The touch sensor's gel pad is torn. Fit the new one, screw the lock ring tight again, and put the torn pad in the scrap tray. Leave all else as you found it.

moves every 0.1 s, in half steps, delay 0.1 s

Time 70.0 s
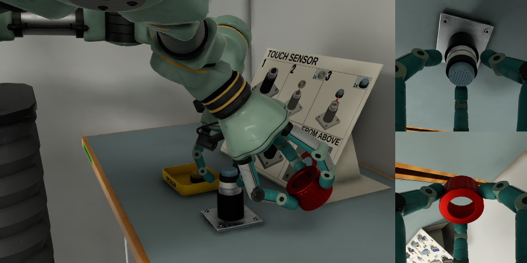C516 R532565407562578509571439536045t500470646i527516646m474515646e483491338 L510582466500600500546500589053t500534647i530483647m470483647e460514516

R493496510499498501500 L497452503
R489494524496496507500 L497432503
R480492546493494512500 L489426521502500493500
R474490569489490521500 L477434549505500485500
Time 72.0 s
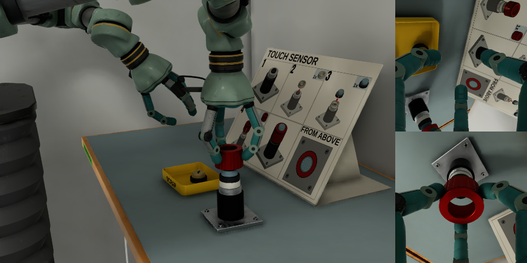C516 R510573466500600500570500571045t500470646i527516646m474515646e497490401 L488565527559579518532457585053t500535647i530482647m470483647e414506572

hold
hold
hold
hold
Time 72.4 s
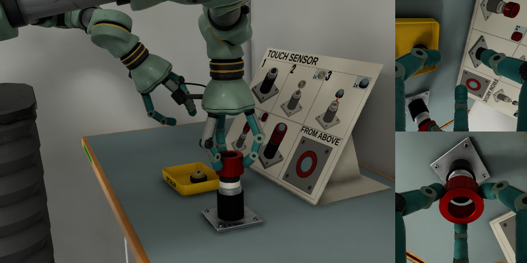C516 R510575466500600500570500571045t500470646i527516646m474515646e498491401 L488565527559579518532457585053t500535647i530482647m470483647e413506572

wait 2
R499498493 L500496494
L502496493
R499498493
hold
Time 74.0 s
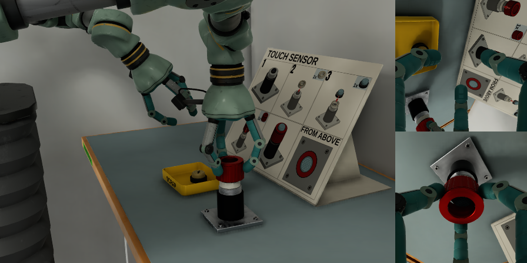C516 R510578466500600500570500571045t500470646i527516646m474515646e498493401 L488565526559579518532457585053t500535647i530482647m470483647e414506572

R499510499
R499510499
R497510497
R497510497
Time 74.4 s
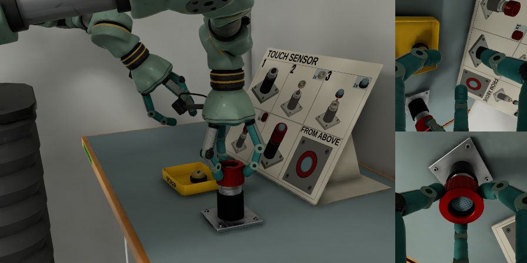C516 R510580466500600500570500571045t500470646i527516646m474515646e498494401 L488565526559579518532457585053t500535647i530482647m470483647e414506572

R497510497
R497510497
R499508496
R497496497t500520492i470484483m528486486
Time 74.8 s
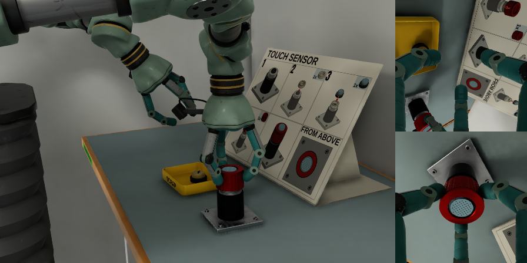C516 R510582466500600500570500571045t500470646i527516646m474515646e498496402 L488565526559579518532457585053t500535647i530482647m470483647e414506572

R499496496
hold
hold
hold
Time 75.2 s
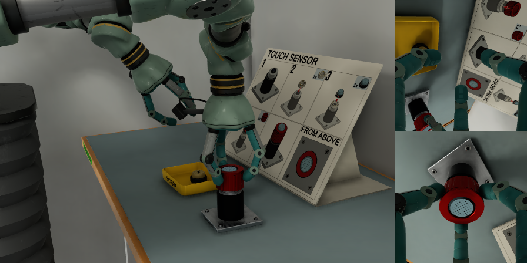C516 R510582466500600500570500571045t500470646i527516646m474515646e498496402 L488565526559579518532457585053t500535647i530482647m470483647e414506572

hold
R499498496503510500500
R499498496503520500500
R499498496501524499500
R499498496500526500500
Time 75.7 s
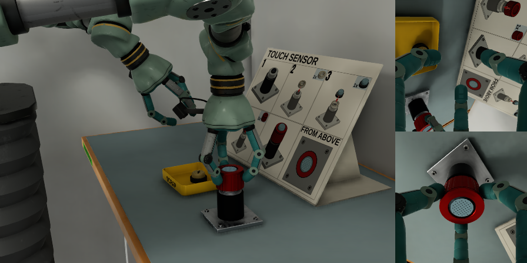C516 R510582466500600501575500566045t500470646i527516646m474515646e498496401 L488565526559579518532457585053t500535647i530482647m470483647e414506572

R499498496500530500500
R499498496500542500500
R499500496500572500500
R499500496500602500500
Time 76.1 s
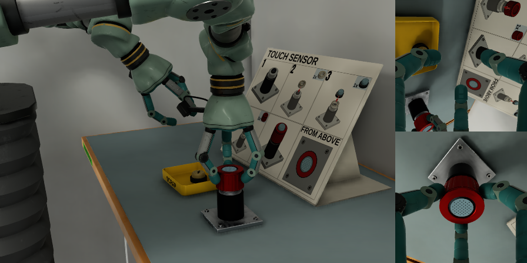C516 R510582466500600500587500549045t500470646i527516646m474515646e499496401 L488565526559579518532457585053t500535647i530482647m470483647e414506572

R499500496500624500500
R499500496500632500500
R499500496500636500500
R499500496500636500500
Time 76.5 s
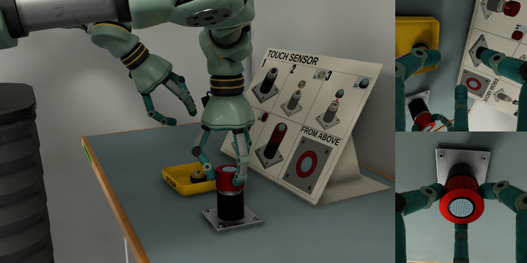C516 R510582466500600500597500477045t500470646i527516646m474515646e499498400 L488565526559579518532457585053t500535647i530482647m470483647e414506572

R499500496500636500500
R500500494500636500500
R500500494500638500500
R500500494500638500500
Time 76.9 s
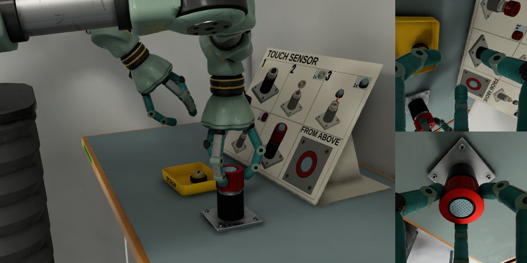C516 R510582466500600500548500413045t500470646i527516645m474515646e499501399 L488565526559579518532457585053t500535647i530482647m470483647e414506572

R500500494500636500500
R500500494500636500500
R500500494500636500500
R500500494500636500500
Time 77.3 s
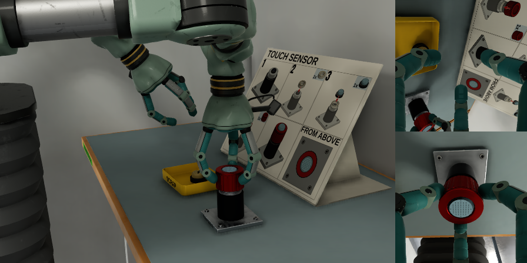C516 R510582466500600501468501405045t500470646i526516645m474514646e500504398 L488565526559579518532457585053t500535647i530482647m470483647e414506572

R500500494500636500500
R500500494499636501500
R499500496499636501500e499536499
R500500494499636501500
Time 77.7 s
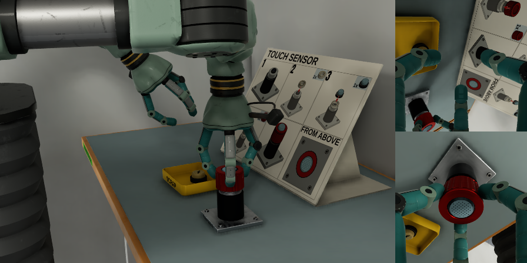C516 R510582466500600501408500460045t500470646i526516645m473514646e500508397 L488565526559579518532457585053t500535647i530482647m470483647e414506572

R500500494500638500500
R499500496500636500500
R497500494499636501500t501521492i472483484m529485485
R499500496499636501500
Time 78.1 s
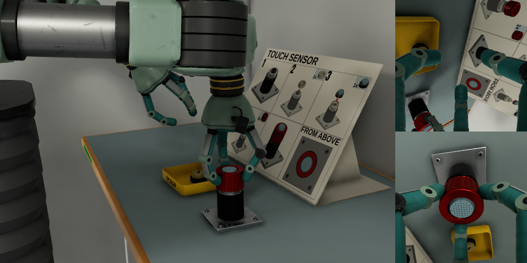C516 R510582466501600501409500542045t500470646i526517645m473515646e500514396 L488565526559579518532457585053t500535647i530482647m470483647e414506572

R499500496499636501500
R499500496500636500500
R497500494501636501500
R497500494501628501500
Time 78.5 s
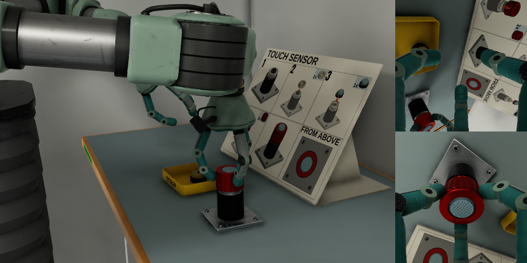C516 R510582466500600500470500595045t500470646i527516645m474515646e499519396 L488565526559579518532457585053t500535647i530482647m470483647e414506572

R499500496501590501500
hold
hold
R499500496500502500500
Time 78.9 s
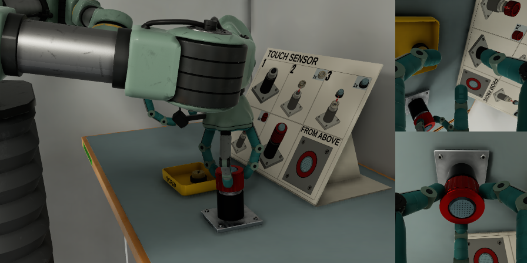C516 R510582466500600501519499598045t500471646i527516645m474515646e498523396 L488565526559579518532457585053t500535647i530482647m470483647e414506572

hold
R500498497
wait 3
R499498496500488500500t500517493i474485487m524487488
R497500497500476500500t500507498i489493496m511494496
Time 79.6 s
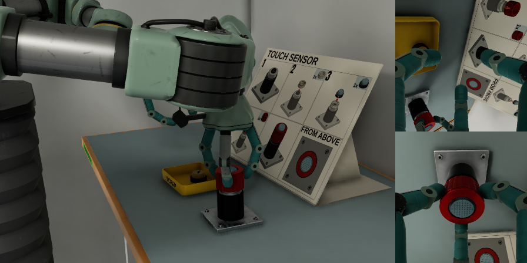C516 R510582466500600500519500598045t500470646i527516645m474515646e498523396 L488565526559579518532457585053t500535647i530482647m470483647e414506572

R499500496500458500500t500499500i501500500m500501500
R499500496500442500500t500498500i502501500m499501500
R499500496500414500500t500497500i502501500m498502500
R497498497500390500500t500496500i503501500m498502500
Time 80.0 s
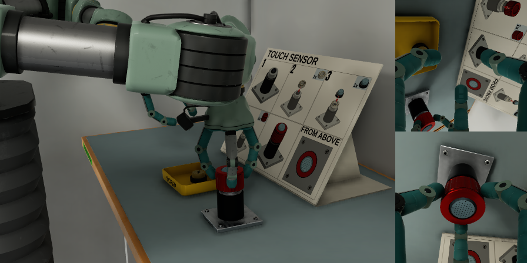C516 R510582466500600500492500600050t500469646i529518646m472516646e499521396 L488565526559579518532457585053t500535647i530482647m470483647e414506572

R497496500500376500500t500494500i506502500m495504500
R496496498500370500500t500494500i506502501
R499496499500370500500i502501501
R499498499500370500500
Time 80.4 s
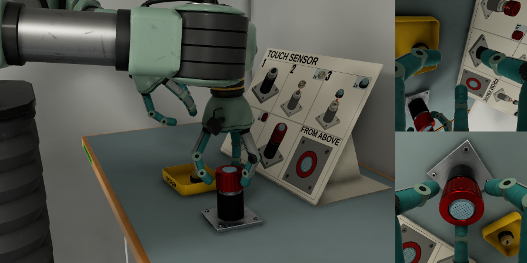C516 R510582466500600500426500567061t500462646i535520646m467520647e499516396 L488565526559579518532457585053t500535647i530482647m470483647e414506572

R499498499500370500500
R499498499500368500500
R499496496501368501500
R499496496501370501500
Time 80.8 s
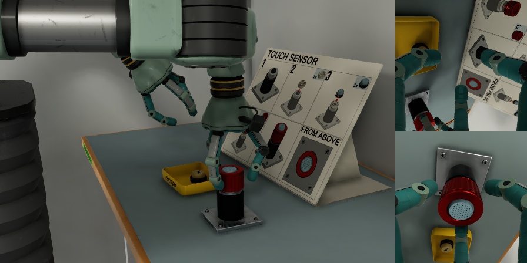C516 R510583466500600500400500492062t500461646i534520647m466520646e500511397 L488565526559579518532457585053t500535647i530482647m470483647e414506572

R499496496501370499500
R499498499501370499500
R499498499501370499500
R499498499500370500500
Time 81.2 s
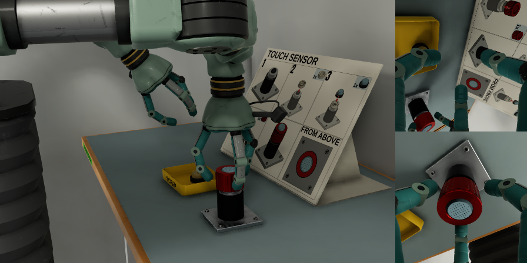C516 R510583466500600500437500422062t500461646i534520647m466520646e500507398 L488565526559579518532457585053t500535647i530482647m470483647e414506572

R497496497500370500500
R497496497500368500500
R499496499501368499500
R497498497501370499500
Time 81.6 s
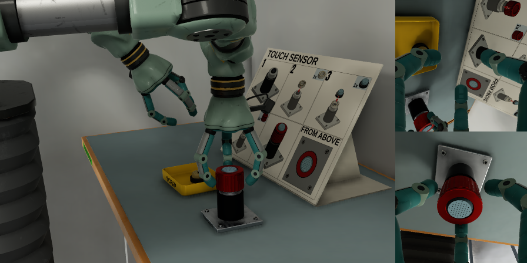C516 R510582466500600500513500401062t500461646i534520647m466520646e499503399 L488565526559579518532457585053t500535647i530482647m470483647e414506572

R499498499500370500500
R497498497499370499500
R499498499500370500500
R497496497500370500500
